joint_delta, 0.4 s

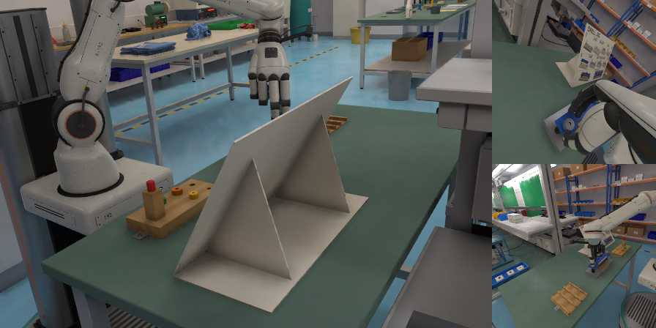R joints -62 21 91 -67 109 90, 410 392 107, -1 -2 -100, 55 -83 1, 45, tips 21 33 176, 34 99 178, 9 100 178, -14 57 94, -31 56 84. Torso joints 375. Base. Camera 1080 -645 465, -57 73 -37, 81 59 -7

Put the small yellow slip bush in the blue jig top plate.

R512454507477539450499t501500500i500501500m500499500r500500500l500500500 B500500500
